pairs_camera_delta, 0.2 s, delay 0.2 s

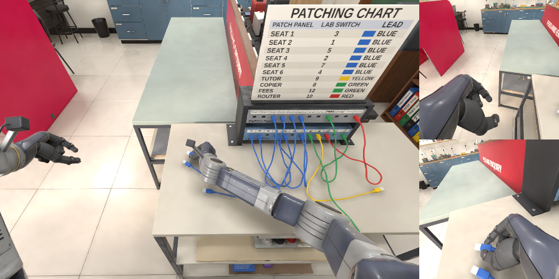R -67 59 827, -61 22 76, 51 -63 59, 1, tips 15 34 124, 17 57 125, 7 43 69, -9 40 61, -20 39 55. L -370 41 549, 45 37 81, 53 62 -58, 15, tips 15 -26 124, 15 -68 126, 6 -43 74, -10 -40 66, -21 -39 60. Base. Head 0 47. Camera 1493, 0 -68 -73

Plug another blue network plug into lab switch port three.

R: position x=+0 y=-2 z=-2 grip=-1 thumb thumb_x=+1 thumb_y=+11 thumb_z=-3 index index_x=+1 index_y=-13 index_z=-4 middle middle_x=+0 middle_y=+0 middle_z=-5 ring ring_x=-1 ring_y=+1 ring_z=-4 little little_x=+0 little_y=+0 little_z=-3 | L: position x=+0 y=+0 z=+0 grip=+1 thumb thumb_x=+0 thumb_y=+0 thumb_z=+0 index index_x=+0 index_y=+1 index_z=+0 middle middle_x=+0 middle_y=+0 middle_z=+0 ring ring_x=-1 ring_y=+0 ring_z=+0 little little_x=+0 little_y=+0 little_z=+0 | base forward=+0 left=+0 turn_left=+0.0 | head pan=-0.2 tilt=-0.1
